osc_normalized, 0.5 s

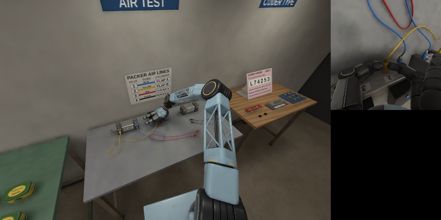R 845 48 45, 1 48 -88, -13 87 47, 6, tips 0 -17 157, 30 122 159, 0 13 160, -30 124 157. Base. Camera 21 181 916, 73 -19 -65, -26 -97 0

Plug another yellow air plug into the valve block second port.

[0.024, 0.007, 0.005, 0.000, 0.000, 0.000, 1.00, 0.000, 0.000, 0.000, 0.000, 0.000, 0.000, 0.000, 0.000, 0.000, 0.000, 0.000, 0.000, 0.000, 0.000, 0.000]
